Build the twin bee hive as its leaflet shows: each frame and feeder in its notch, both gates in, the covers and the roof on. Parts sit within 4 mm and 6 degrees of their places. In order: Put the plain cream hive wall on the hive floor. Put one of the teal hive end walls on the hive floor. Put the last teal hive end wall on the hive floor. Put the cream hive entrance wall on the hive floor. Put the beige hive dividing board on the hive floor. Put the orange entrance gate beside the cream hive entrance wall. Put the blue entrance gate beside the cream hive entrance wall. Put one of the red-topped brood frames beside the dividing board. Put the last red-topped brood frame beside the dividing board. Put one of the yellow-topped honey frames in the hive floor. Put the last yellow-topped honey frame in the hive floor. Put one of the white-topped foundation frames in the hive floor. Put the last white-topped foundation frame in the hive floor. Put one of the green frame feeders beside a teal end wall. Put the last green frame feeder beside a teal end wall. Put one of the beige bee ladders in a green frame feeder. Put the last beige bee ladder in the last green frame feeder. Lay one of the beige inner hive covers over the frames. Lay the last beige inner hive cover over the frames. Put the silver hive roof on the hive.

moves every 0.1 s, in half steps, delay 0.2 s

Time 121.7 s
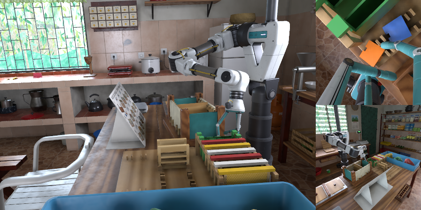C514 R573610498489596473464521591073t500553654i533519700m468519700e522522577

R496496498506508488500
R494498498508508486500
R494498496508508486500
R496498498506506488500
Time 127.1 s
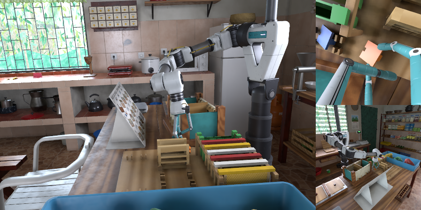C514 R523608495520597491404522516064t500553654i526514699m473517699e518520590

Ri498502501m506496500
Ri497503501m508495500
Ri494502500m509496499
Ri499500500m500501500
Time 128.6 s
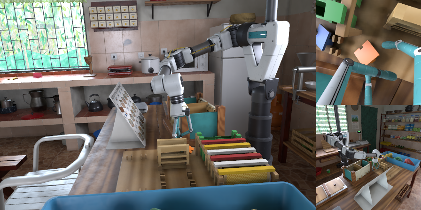C514 R523610495520597491404521516076t500553654i535520700m465520699e518521590

R502476500
R502450500
R500414498
R500390498
R502370498
R502358498
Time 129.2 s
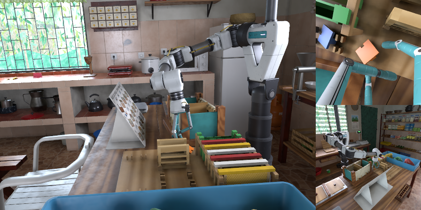C514 R523604495520598490404521516076t500553654i535520700m465520699e517518591

R502354500500500498500
R502358502500502494500e488430506
R490382510500514480500
R476414519501526464500
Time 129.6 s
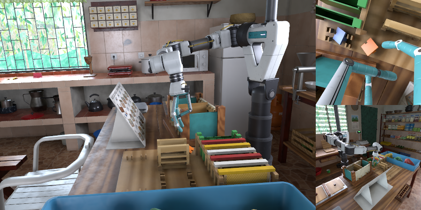C514 R523584495520597490404521516076t500553654i535520700m465520699e515508592

R461452527499536452500
R455486531495538448500
R465534527495532458500
R478582520495522470500
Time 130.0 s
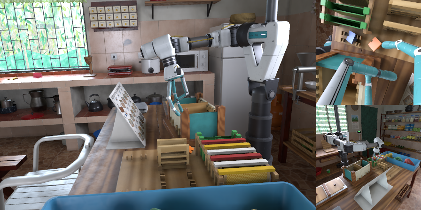C514 R520568497533594487410535526076t500553654i535520700m465520699e513503595

R492616510496514484500
R500634504
R504634500
R504626500
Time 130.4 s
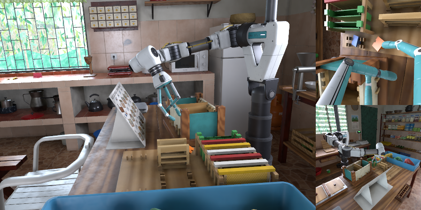C514 R516576500548585479423553537076t500553654i535520700m465520699e515514600

R502604500
R502578500
R502548500
hold
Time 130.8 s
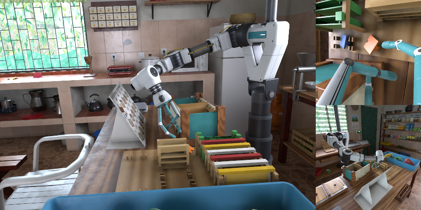C514 R516596500549584478425554538076t500553654i535520700m465520699e517524599

hold
hold
hold
hold
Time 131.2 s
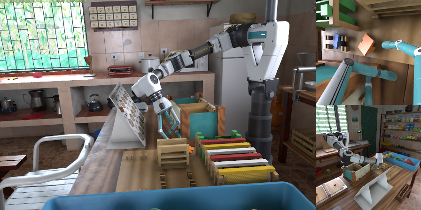C514 R516603500549584478424554538076t500553654i535520700m465520699e519526598

Ri486492500m514492500
hold
Ri488493500m512493500
hold
hold
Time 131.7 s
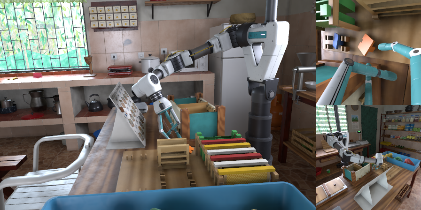C514 R516603500549585478424553538059t500553654i524514700m476514699e519526598

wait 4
R510510496
R516522492
R524536489
R526540487500498500500
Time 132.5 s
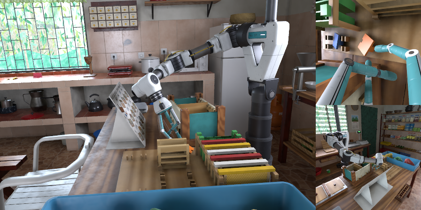C514 R516603500549585478424553538052t500553654i519511700m481511699e519527598

R522536488
R518530490
R512520494500500500500
hold
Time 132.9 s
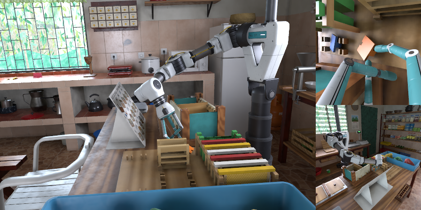C514 R520609499549584478424554537052t500553654i519511700m481511699e520530596

Rm498503501
Rm497505502
Rm495507503
Rm494509503
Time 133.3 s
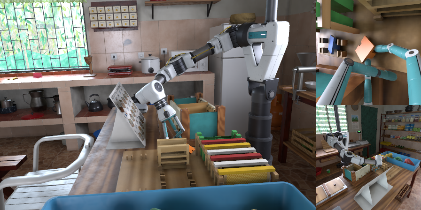C514 R521611498549584478424554537051t500553654i519511700m482509699e521531595

Rm493510503
R504502502m494511502
R502500502m494510500
Rm495509499
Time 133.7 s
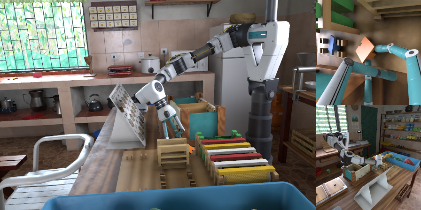C514 R521611498549584479424553538052t500553654i519511700m481511701e521531595

Rm495507498
Rm495506499
Rm495504501
Rm495503503
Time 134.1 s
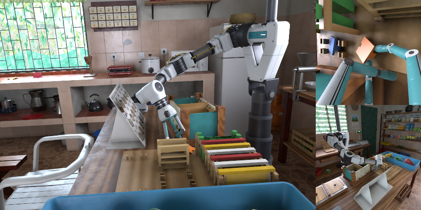C514 R521611497549584479424553538053t500553654i519511700m481513699e521531595

Rm497501504
Rm498499504
R504498502
hold
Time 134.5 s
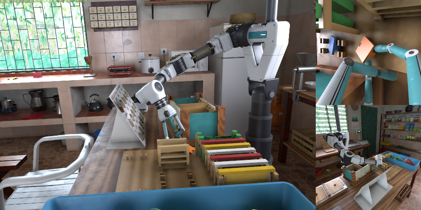C514 R521611498549584478424554538053t500553654i519511700m480511700e521531595

R504496500m499501499
Rm498502497
Rm495504497
Rm494504497
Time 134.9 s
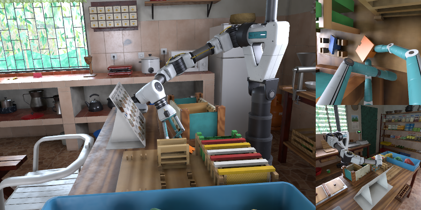C514 R521611498549584479424554537052t500553654i519511700m481511701e521531595

Rm495503498
Rm496502501
Rm498501504
R502496500m504497503
R504496500m508496503
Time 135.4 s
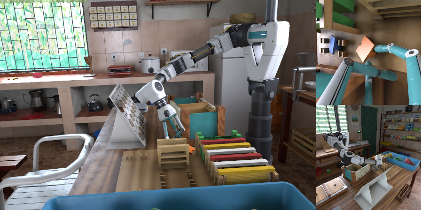C514 R521610498549584478424554537054t500553654i519511700m479512697e521531596

Rm508496502
Rm502499501
Rm497502499
Rm495502498
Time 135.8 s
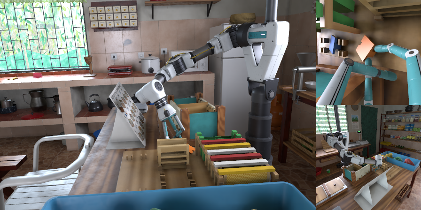C514 R521610498549584478424554537049t500553654i519511700m485509701e521530596

Rm496502499
hold
Ri492495500m502499500
Rm511493499
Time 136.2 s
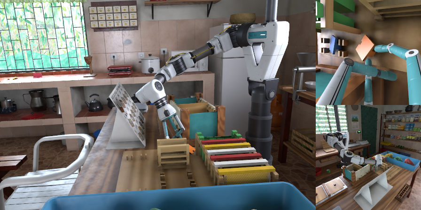C514 R521610498549584478424554537051t500553654i519511700m482510700e520530596

Rm512492499
Rm506496500
Rm498501500
hold
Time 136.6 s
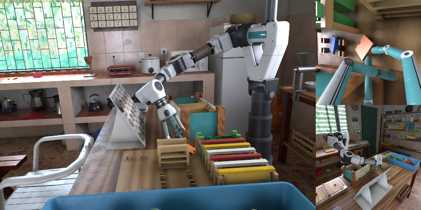C514 R521610498549584478424554537038t500553654i512507700m491505699e520530596

Rm497502500
hold
hold
hold
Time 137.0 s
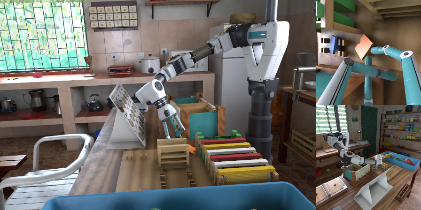C514 R521610498549584478424554537040t500553654i511506700m489506699e520530596

Ri508505500m492505500
hold
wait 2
Rm497501501
Rm496500501
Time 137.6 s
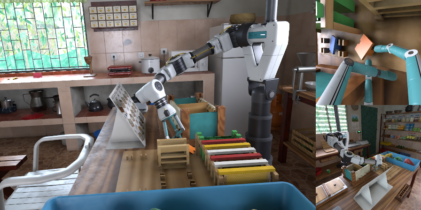C514 R521610498549584478424554537051t500553654i519511700m482511699e520530596

Rm496500501
hold
Rm498499500
Rm500498499
Rm501497499
Rm502497499
Rm502498499
hold
R502496500m500500501
R496488502m498501502
R488478506m497502502
R482470510m496502501
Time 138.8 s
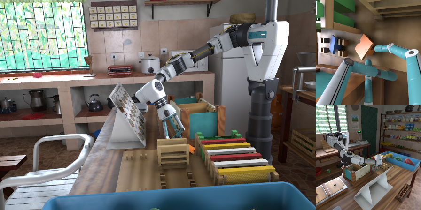C514 R521610498549584478424554537051t500553654i519511700m482510699e520530596

R480466512m499500500
R482466512m501500499
R484470510m502499499
R490478506
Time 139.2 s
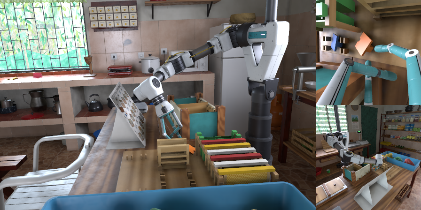C514 R518606500549584478424554537054t500553654i519511700m479512700e520529597

R496488504
hold
hold
hold
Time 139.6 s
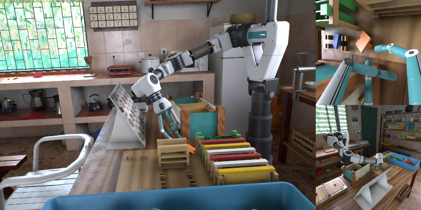C514 R516603501549584478424554537052t500553654i519511700m481511700e519527598

R514508492500502500500
R526520485500504500500
R536534479500506500500
R540540479500506500500
R532538481498506500500
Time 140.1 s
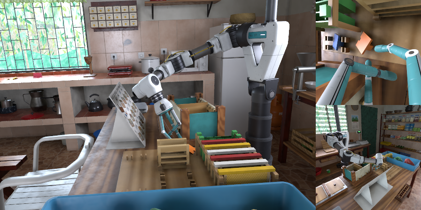C514 R518605500549584478425554538052t500553654i519511700m481511700e519527598

R526532485
R518522490m498498500
Rm494497500
Rm491496501
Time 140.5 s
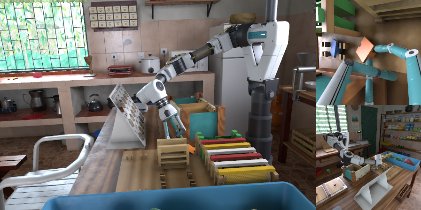C514 R522610496549584476426554540051t500553654i519511700m484512699e521531597

Rm487496501
Rm485496502
Rm483496502
Rm482496502
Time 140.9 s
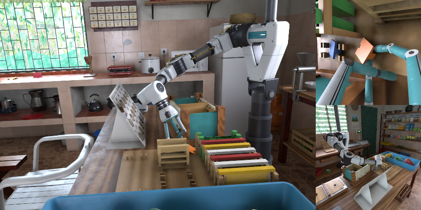C514 R522611496549584476426554540051t500553654i519511700m483511699e521532596

R510498502
R510494504m485495500
Rm487495499
Rm489495499
Rm489494499
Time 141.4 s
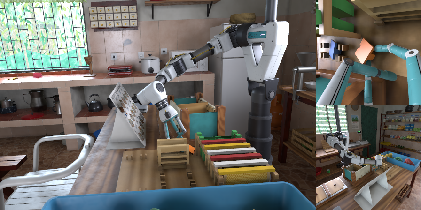C514 R522611495549584476426554539053t500553654i519511700m479512701e521532595

Rm489495500
R508494504502504502500
Rm487495502
Rm486495503
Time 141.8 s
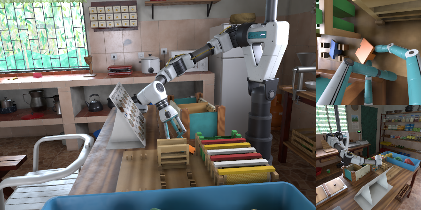C514 R522611496549584476426555539052t500553654i519511700m482511699e521532596

Rm486495503
R508492504
R508488504m488494500
Rm489493498
